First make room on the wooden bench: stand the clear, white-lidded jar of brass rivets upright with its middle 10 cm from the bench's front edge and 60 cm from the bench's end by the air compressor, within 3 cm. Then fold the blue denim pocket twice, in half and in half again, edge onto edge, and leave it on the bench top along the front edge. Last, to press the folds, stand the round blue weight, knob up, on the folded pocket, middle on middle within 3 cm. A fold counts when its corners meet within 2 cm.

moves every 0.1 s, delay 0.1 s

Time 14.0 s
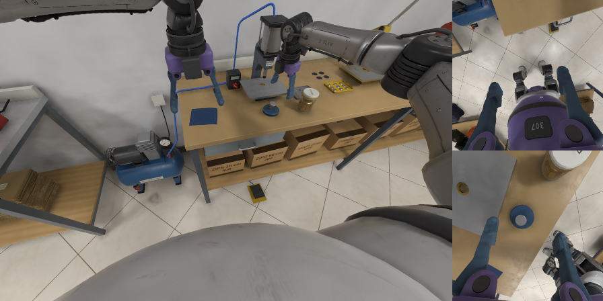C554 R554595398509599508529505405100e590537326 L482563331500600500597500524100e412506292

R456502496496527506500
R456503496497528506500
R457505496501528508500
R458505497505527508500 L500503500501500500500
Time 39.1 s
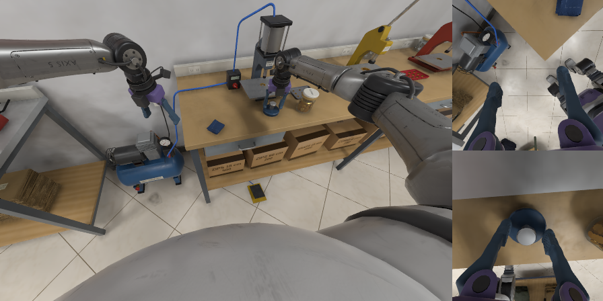C554 R556620403501600510600500491059e587554325 L444594354504599511595500470100e392523287

hold
hold
R500500500500500500460
R500500500500500500460
R500500500500500500460
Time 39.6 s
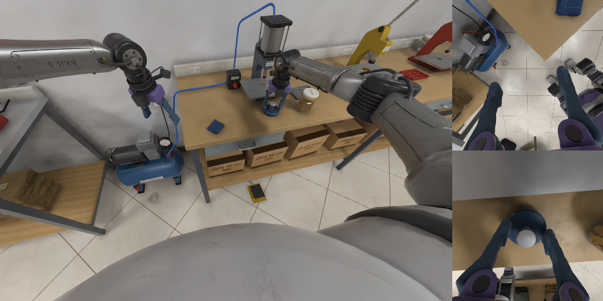C554 R556620403501600510600500491058e587554325 L444594354504599511595500470100e392523287

hold
R500500500500500500460
R500500500500500500490
R500498498500500500490
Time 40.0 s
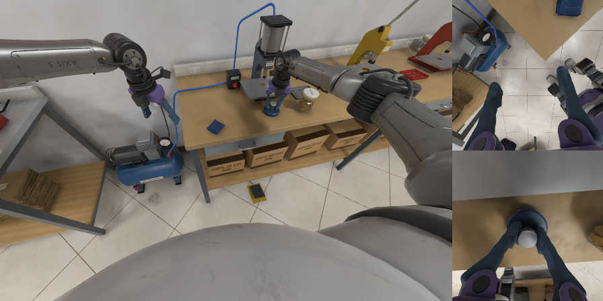C554 R556620403501600510600500491024e587554325 L444594354504599511595500470100e392523287

R499491492500500500490
R499481486
R499472487
R499469491
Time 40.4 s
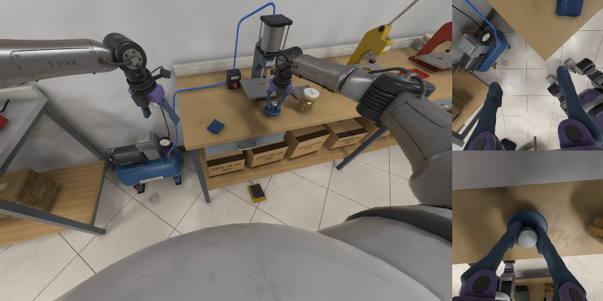C554 R556615399501599510600500491024e594552323 L444594354504599511595500470100e392523287

R498478497
hold
hold
hold
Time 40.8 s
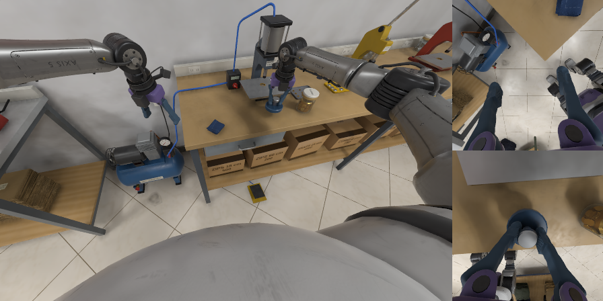C554 R556610398501600510600500491024e595550323 L444594354504599511595500470100e392523287

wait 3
R499496500
hold
hold
R500497499
hold
R492497496500498500500
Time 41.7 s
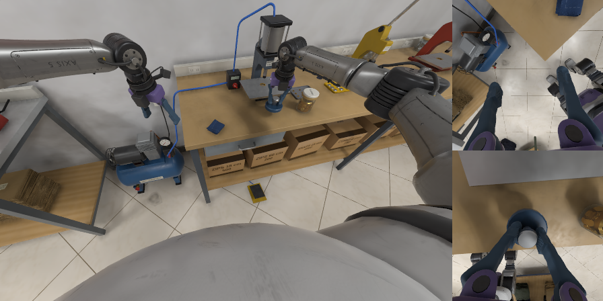C554 R555610398501600510600500491024e595550323 L444594354504599511595500470100e392523287

R477496492500495500500
R463495487500493500500
R455494484500491500500
R451495483500490500500
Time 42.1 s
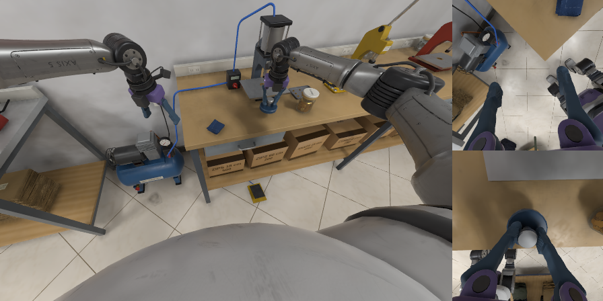C554 R544609394500600510600500500024e591551325 L444594354504599511595500470100e392523287

R451495483500490500500
R451495482500489500500
R451495482500489500500
R451495483500490500500
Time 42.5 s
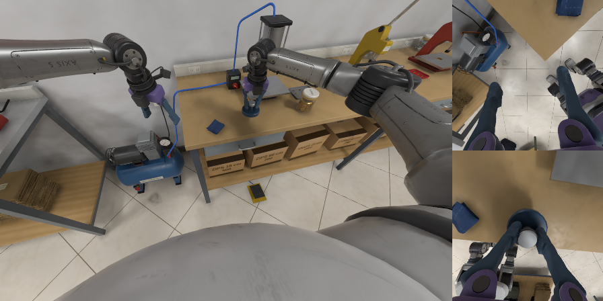C554 R522608386499600510599500516024e580551328 L444594354504599511595500470100e392523287

R451494483500490501500
R451495482500490501500
R451495482500490500500
R458502485500491500500
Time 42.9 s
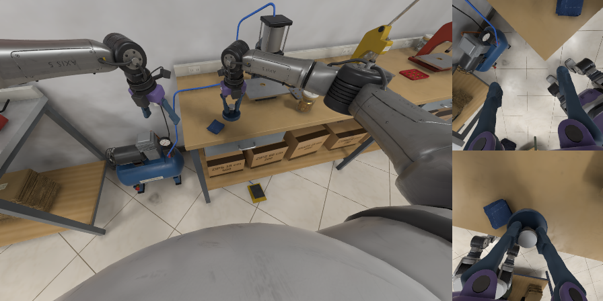C554 R497607378497600509595500533024e567551330 L444594354504599511595500470100e392523287

R470513490500493500500
R485520494
R495518497
R499514499
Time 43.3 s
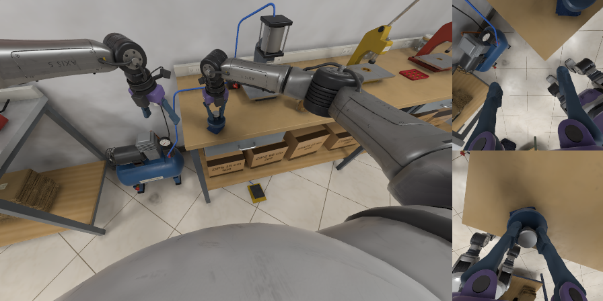C554 R489614375496600509592500539024e559554329 L444594354504599511595500470100e392523287

R500512500
R501509500
hold
hold
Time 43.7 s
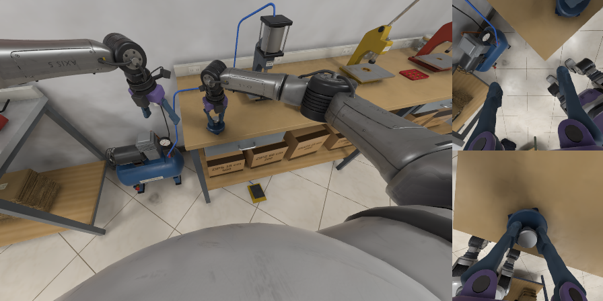C554 R489619376496600509592500538024e559556329 L444594354504599511595500470100e392523287

R500498499
hold
R500500500500500500540
R500500500500499500540
R500500499500500500540
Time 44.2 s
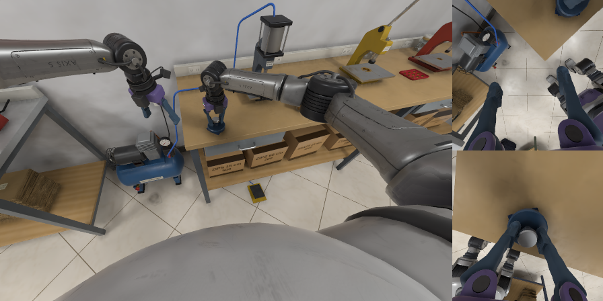C554 R489619376496600509592500539049e559556329 L444594354504599511595500470100e392523287

R501501499500500500522
R501501500
hold
R500492499
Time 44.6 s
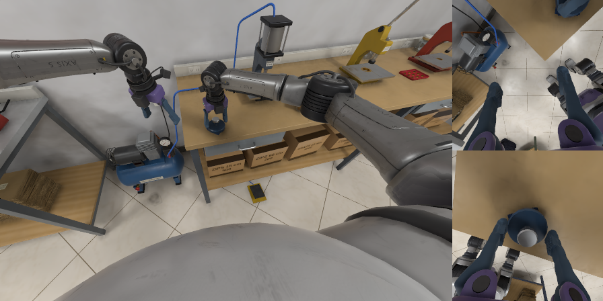C554 R489619376496600509592500539071e559556329 L444594354504599511595500470100e392523287

R501478498
R503465496
R506457491
R513457484500500500509
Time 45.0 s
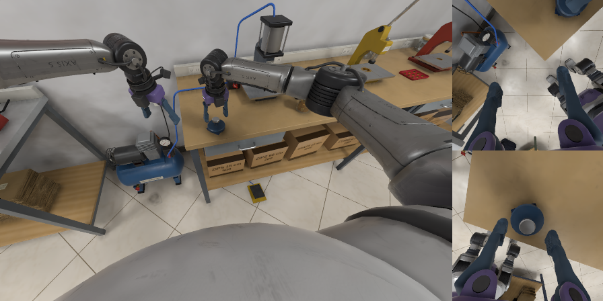C554 R490605373496599510592500539071e563550330 L444594354504599511595500470100e392523287

R523464477
R529471471499500500517
R532475468
R533476468499500500508
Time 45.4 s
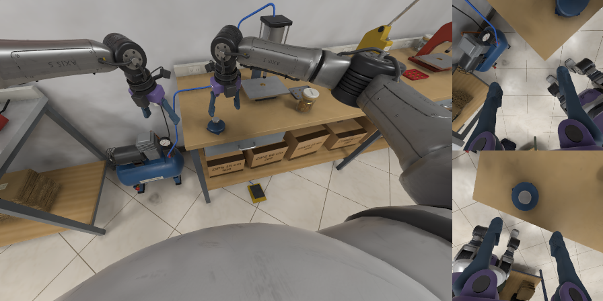C554 R502591361496599510592500539088e579545329 L444594354504599511595500470100e392523287

R533477468
R530480470499500499505
R525482475
R517488483
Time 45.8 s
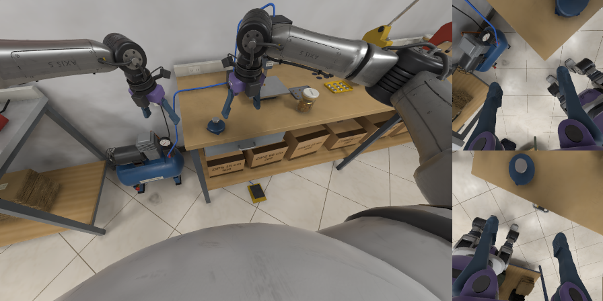C554 R515582349496599510592500539100e594541325 L444594354504599511595500470100e392523287

R508495492
hold
hold
hold
